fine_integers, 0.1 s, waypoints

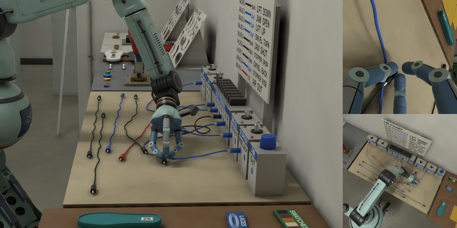R 489 -298 811, -4 -83 -56, -88 -24 41, 9, tips 0 -13 147, 11 6 147, -10 6 147. Base. Camera 401 -1763 1344, 7 96 -28, 100 -6 2
48896,-29837,81147,18973,-11617,5592,874,0,-1268,14660,1064,606,14656,-1050,619,14662,0,0,0

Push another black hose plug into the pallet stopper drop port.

48871,-29812,81141,18972,-11629,5592,907,0,-1275,14659,1114,643,14684,-1122,653,14698,24,-57,-1
